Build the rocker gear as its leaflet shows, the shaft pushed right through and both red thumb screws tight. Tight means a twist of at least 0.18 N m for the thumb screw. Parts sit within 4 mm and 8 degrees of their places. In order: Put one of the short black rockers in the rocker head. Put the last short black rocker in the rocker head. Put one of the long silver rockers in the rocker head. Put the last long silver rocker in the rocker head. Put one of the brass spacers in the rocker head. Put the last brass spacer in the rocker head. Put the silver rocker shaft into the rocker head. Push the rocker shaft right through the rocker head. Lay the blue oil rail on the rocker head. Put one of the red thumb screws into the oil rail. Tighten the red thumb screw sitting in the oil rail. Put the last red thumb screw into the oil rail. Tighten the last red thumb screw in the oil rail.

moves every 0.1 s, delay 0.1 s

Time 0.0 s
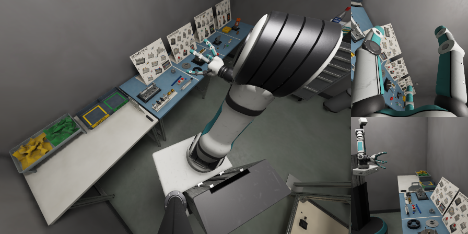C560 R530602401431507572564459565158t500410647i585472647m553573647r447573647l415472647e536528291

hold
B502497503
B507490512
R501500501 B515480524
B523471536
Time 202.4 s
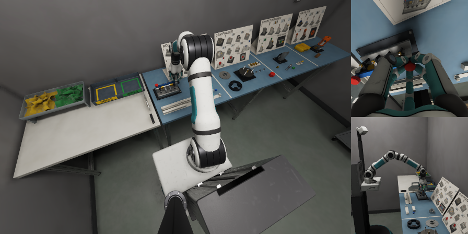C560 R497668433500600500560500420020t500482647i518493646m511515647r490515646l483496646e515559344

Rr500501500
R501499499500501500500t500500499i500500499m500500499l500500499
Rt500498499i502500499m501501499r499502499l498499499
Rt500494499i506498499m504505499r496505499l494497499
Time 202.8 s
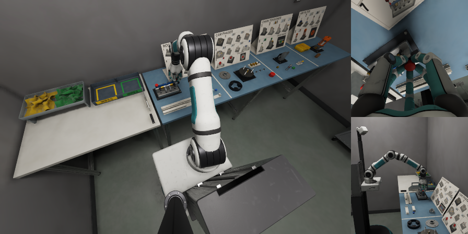C560 R498668433500600500544500410024t500480647i520493647m512517647r489516647l482495647e515559344

Rt500492500i507498500m504505500r496505500l493497500
R500499499500494500500t500495501i505499501r497503501l495498501
R500499499500475500500i501500501m501501501
R500499500500457500500t500501500
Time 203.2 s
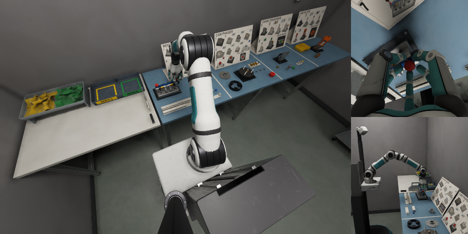C560 R497668433500600500547500412036t500473647i526491646m515521646r485521646l476493646e515559344

R501499500500449500500m500499500
R501500499500447500500
R501499499500447500500
R501499499500447500500
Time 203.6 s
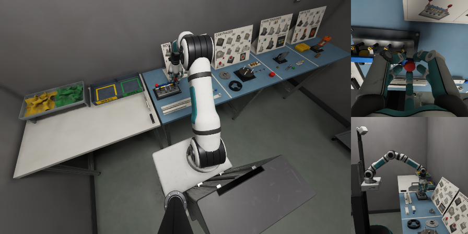C560 R497668433500600500593500463036t500474647i525492647m516521647r485521647l475492647e515559344

R501499499500447500500
R501499499500447500500
R500499499500447500500
R500499499500447500500
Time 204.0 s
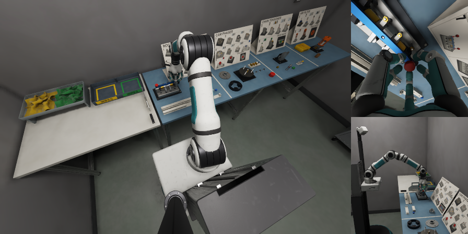C560 R498668433500600500591500540036t500474647i525492647m516521647r485521647l475492647e515559344

R501499500500447500500
R501499500500447500500
R501499499499447500500
R500499499500447500500
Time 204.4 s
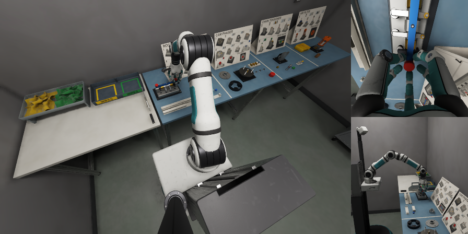C560 R497668433500600500536500593036t500474647i525492647m516521647r485521647l475492647e515559344

R501499499500447500500
R501499499500446500500
R501499499500446500500
R500499499500447500500
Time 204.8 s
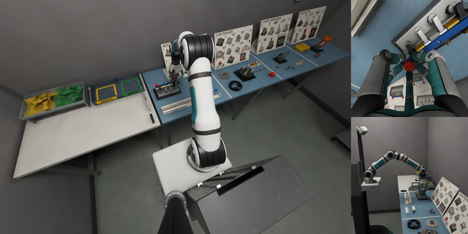C560 R498668433500600500458500591036t500474647i525492647m516521647r485521647l475492647e515559344

R500499499500447500500
R501499499500447500500
R501499499501447500500
R501499500501447500500
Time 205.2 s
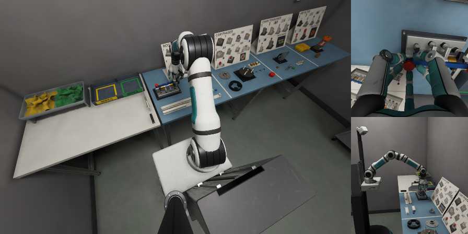C560 R497668433500600499406500534036t500474647i525492647m516521647r485521647l475492647e515559344

R500499499500447499500
R500500499500447499500
R500499499500447500500
R501499499500447500500
